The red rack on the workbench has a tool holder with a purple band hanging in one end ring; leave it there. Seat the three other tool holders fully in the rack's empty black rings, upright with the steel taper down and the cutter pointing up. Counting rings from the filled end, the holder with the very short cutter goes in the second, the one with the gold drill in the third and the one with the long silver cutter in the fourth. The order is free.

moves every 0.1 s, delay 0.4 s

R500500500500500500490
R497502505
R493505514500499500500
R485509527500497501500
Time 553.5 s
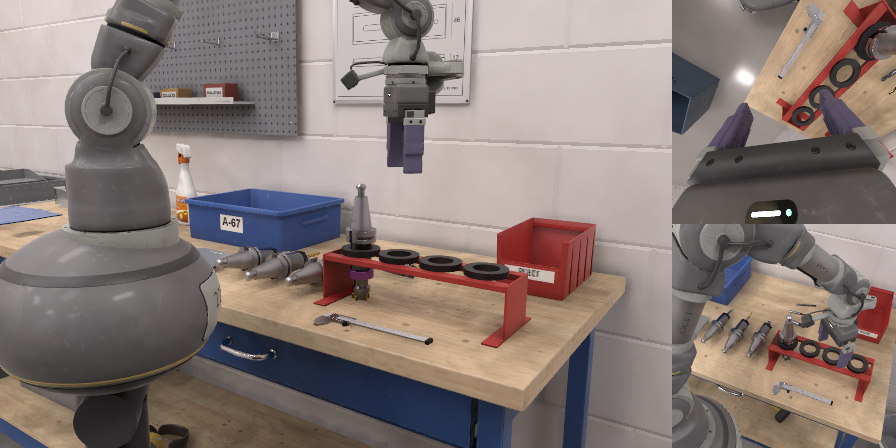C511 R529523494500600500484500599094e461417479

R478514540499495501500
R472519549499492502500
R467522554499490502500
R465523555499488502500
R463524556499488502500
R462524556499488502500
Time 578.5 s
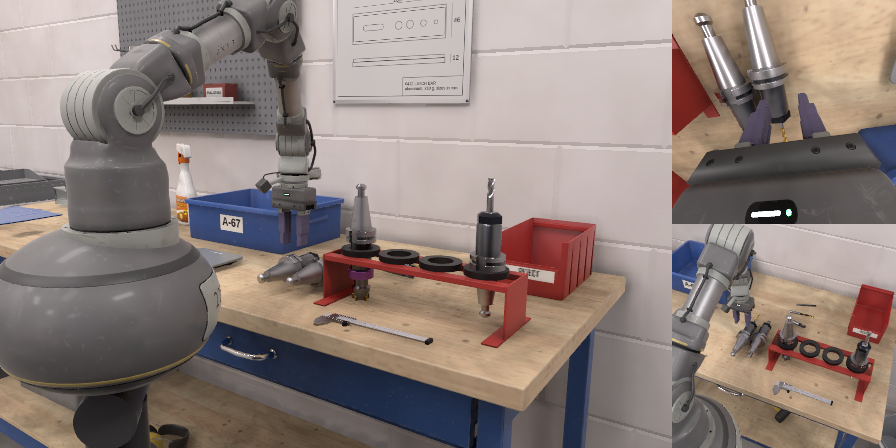C511 R477577590498600499418500558049e469455534

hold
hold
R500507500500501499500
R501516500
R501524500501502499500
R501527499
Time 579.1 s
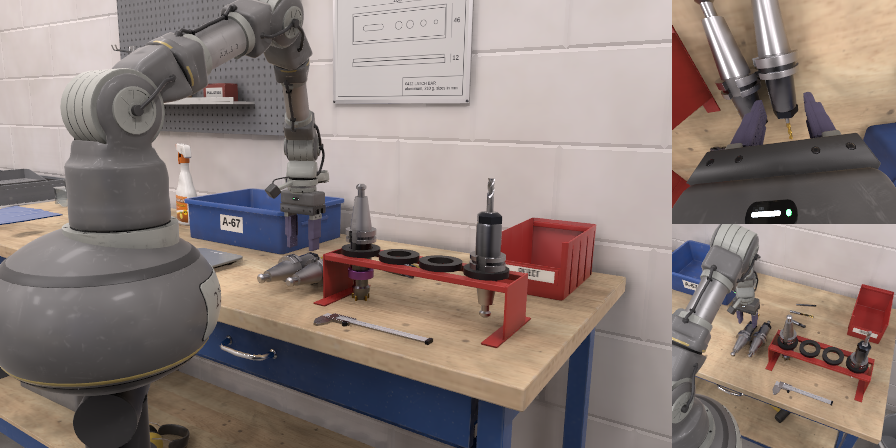C511 R481579590499600500418499557053e472458534

R501525499e505518506
R500520499
R501513499
R500507499500500500500
hold
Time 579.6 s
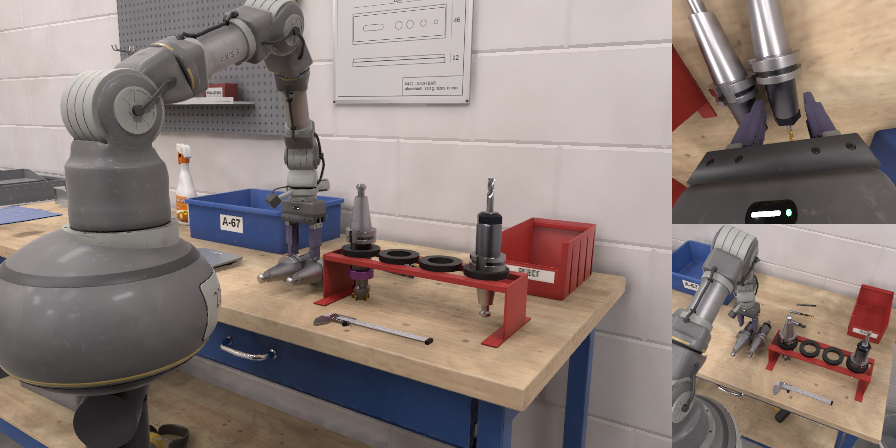C511 R482585590500600501419500558053e472462536

hold
hold
R500499500500500500460
R500499500500500500460
R500499500500500500460
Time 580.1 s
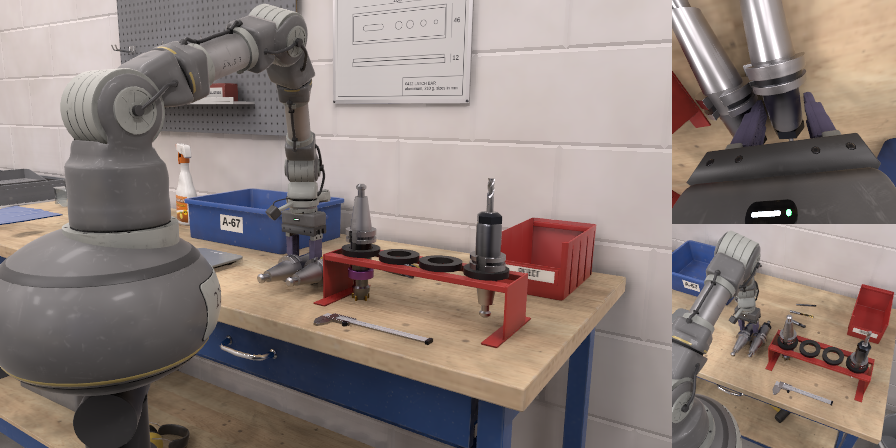C511 R482591590500600501419500558053e473466537

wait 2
R500500500500500500490
R499500500500500500490
R495499503500500500490
R491498506
R486498510
R484498512
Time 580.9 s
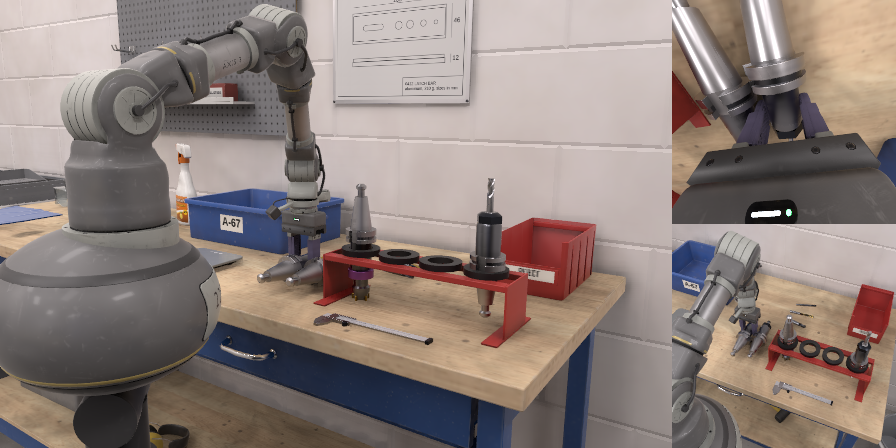C511 R482591590500600501419500558043e473466537

R484499511
R485500510
R489500507
hold
hold
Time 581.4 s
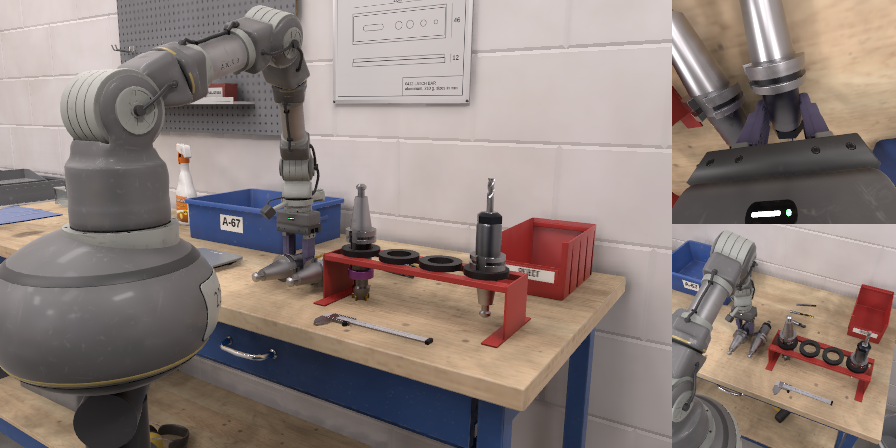C511 R478591593501600500419500558043e471466539

hold
R498500501500500500540
hold
hold
R499500500
hold
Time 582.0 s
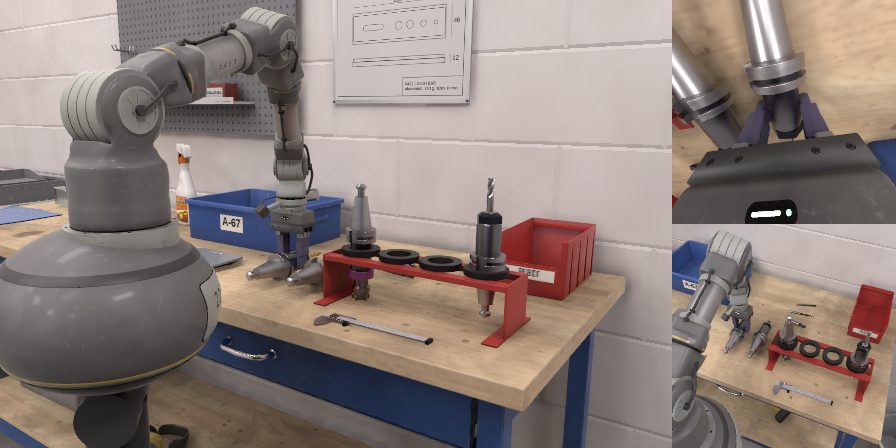C511 R475591595501600500419500558043e469467541

hold
R500499498
R496500493499500502500
R491500487497500503500
R487500482496500504500
